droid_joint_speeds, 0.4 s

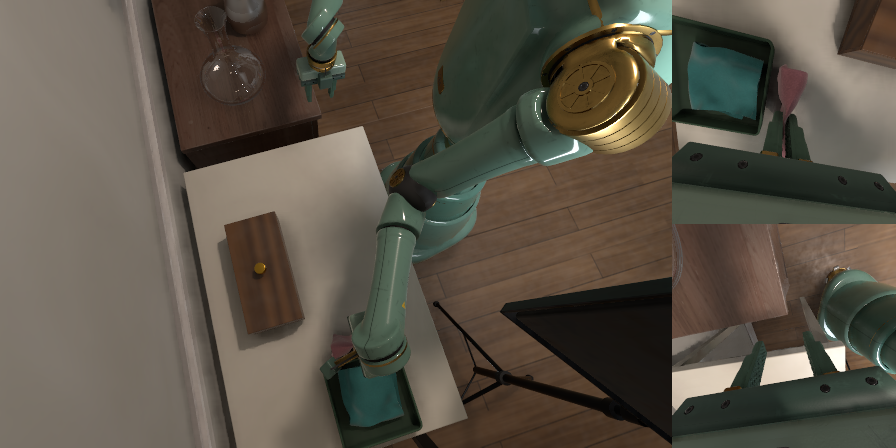R joints 79 19 -119 90 -126 65 -45, 413 -84 908, 6 2 -100, -94 -32 -7, 50. L joints 35 -2 73 99 17 -129 -14, 295 540 945, 8 3 -100, 31 -95 0, 6. Torso joints 478. Base. Camera 351 517 1738, 1 -28 -96, -100 -4 0

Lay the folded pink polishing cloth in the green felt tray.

[0.00, 0.00, 0.00, 0.00, 0.00, 0.00, 0.00, 0.55, -0.01, 0.27, 0.02, -0.30, 0.00, 0.06, -0.04, 0.96, 0.000, 0.000, 0.000, 0.000]
